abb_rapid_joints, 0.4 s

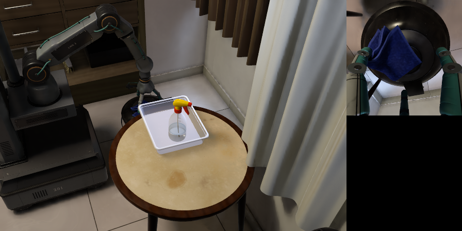R joints 4 56 102 -7 26 -56, 560 -37 371, 0 0 -100, 71 71 0, 142, tips 0 -82 147, 71 41 147, -70 41 147. Torso joints 142. Camera 131 -1451 1666, 28 67 -69, 93 -37 2
MoveAbsJ [4.3,55.7,101.6,-6.7,26.0,-55.6], vmax, fine, tool0;
g_MoveTo 142.1;
Set_thumb [0.0,-82.0,146.6];
Set_index [71.1,41.1,146.7];
Set_middle [-70.4,41.0,146.6];
Set_torso [142.1];

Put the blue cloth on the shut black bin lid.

MoveAbsJ [4.2,49.1,103.6,-8.1,31.4,-57.0], vmax, fine, tool0;
g_MoveTo 141.6;
Set_thumb [0.0,-81.7,146.7];
Set_index [71.0,41.6,147.0];
Set_middle [-71.1,41.5,146.3];
